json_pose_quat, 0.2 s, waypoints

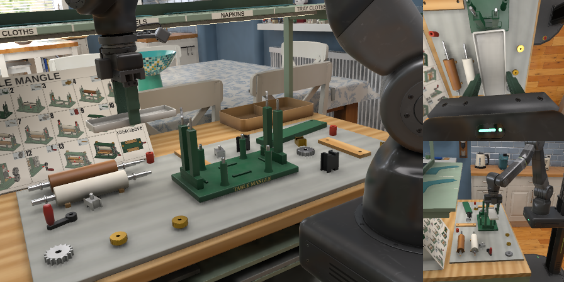R 500 268 996, 0 0 -100, -100 -4 0, 56. Base. Camera -240 480 1184, 84 -44 -32, -49 -87 -7
{"arm": {"position": [0.500, 0.268, 0.996], "rotation": [0.000, -0.720, 0.694, 0.000], "gripper": 0.056}, "base": [0.000, 0.000, 0.000]}

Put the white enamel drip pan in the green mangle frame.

{"arm": {"position": [0.502, 0.245, 1.019], "rotation": [-0.001, -0.719, 0.695, 0.000], "gripper": 0.052}}
